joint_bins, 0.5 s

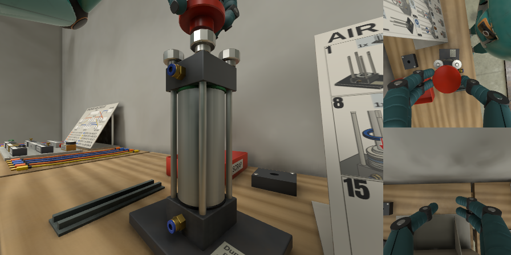R joints 122 76 -56 90 -88 104 -47, 574 -278 265, 34 0 -94, 1 -100 1, 33, tips 0 -26 145, 12 24 146, -12 24 146. L joints 141 80 -62 124 -46 97 -111, 318 140 264, 2 -15 -99, -96 27 -6, 47, tips 0 33 145, 12 -31 146, -12 -32 147. Torso joints 382. Base. Head 34 0. Camera 169 51 129, 82 57 0, 57 -82 0

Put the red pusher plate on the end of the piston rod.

128 128 128 128 128 128 128 67 128 128 128 128 128 128 128 128 128 128 129 129 129 127 127 128 133 128 135 128 128 121 128 128 121 128 128 128 128 128 128 128
